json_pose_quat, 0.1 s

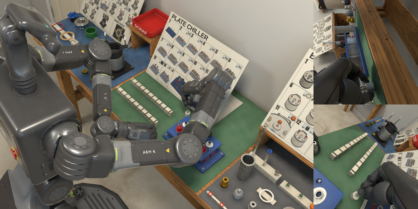R 558 -95 67, 0 1 -100, -22 98 1, 0, tips 15 60 116, 22 44 123, 5 41 120, -10 43 56, -22 42 51. L 377 -88 20, 74 28 -61, -39 92 -4, 7, tips 16 -31 125, 16 -62 126, 7 -44 68, -10 -42 61, -22 -41 54. Base. Camera -105 -747 1103, 41 53 -75, 79 -61 0
{"right": {"position": [0.558, -0.095, 0.067], "rotation": [0.001, 0.110, -0.994, -0.003], "gripper": 0.000, "thumb": [0.015, 0.060, 0.116], "index": [0.022, 0.044, 0.123], "middle": [0.005, 0.041, 0.120], "ring": [-0.010, 0.043, 0.056], "little": [-0.022, 0.042, 0.051]}, "left": {"position": [0.377, -0.088, 0.020], "rotation": [0.434, -0.188, 0.878, 0.068], "gripper": 0.007, "thumb": [0.016, -0.031, 0.125], "index": [0.016, -0.062, 0.126], "middle": [0.007, -0.044, 0.068], "ring": [-0.010, -0.042, 0.061], "little": [-0.022, -0.041, 0.054]}, "base": [0.000, 0.000, 0.000]}

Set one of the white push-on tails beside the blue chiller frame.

{"right": {"rotation": [0.001, 0.110, -0.994, -0.002], "thumb": [0.017, 0.060, 0.116], "index": [0.021, 0.040, 0.121], "ring": [-0.010, 0.042, 0.056], "little": [-0.021, 0.041, 0.051]}, "left": {"position": [0.377, -0.087, 0.016], "gripper": 0.000, "thumb": [0.016, -0.036, 0.123], "index": [0.016, -0.057, 0.124], "middle": [0.007, -0.044, 0.067]}}
